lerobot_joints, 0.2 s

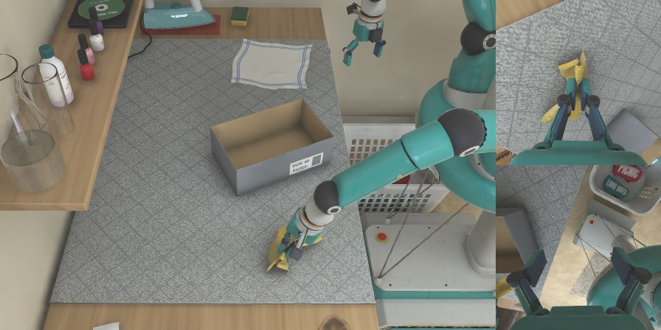R joints -8 12 122 -26 51 90, 391 -201 229, 0 0 -100, -90 -43 0, 96. L joints 20 50 78 -17 28 56, 639 370 73, 36 -5 -93, 85 -39 34, 6. Torso joints 537. Camera 738 1081 1151, 0 -68 -74, -100 0 1
{"right_j1.pos": -8.3, "right_j2.pos": 12.2, "right_j3.pos": 122.4, "right_j4.pos": -25.6, "right_j5.pos": 51.3, "right_j6.pos": 90.0, "right_grip.pos": 100, "left_j1.pos": 19.8, "left_j2.pos": 49.6, "left_j3.pos": 77.7, "left_j4.pos": -17.1, "left_j5.pos": 28.1, "left_j6.pos": 56.1, "left_grip.pos": 6, "t1.pos": 536.5}

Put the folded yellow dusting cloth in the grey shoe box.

{"right_j1.pos": -8.4, "right_j2.pos": 12.2, "right_j3.pos": 122.4, "right_j4.pos": -25.6, "right_j5.pos": 51.4, "right_j6.pos": 90.1, "right_grip.pos": 100, "left_j1.pos": 21.9, "left_j2.pos": 50.3, "left_j3.pos": 79.6, "left_j4.pos": -19.7, "left_j5.pos": 23.4, "left_j6.pos": 57.0, "left_grip.pos": 6, "t1.pos": 536.5}
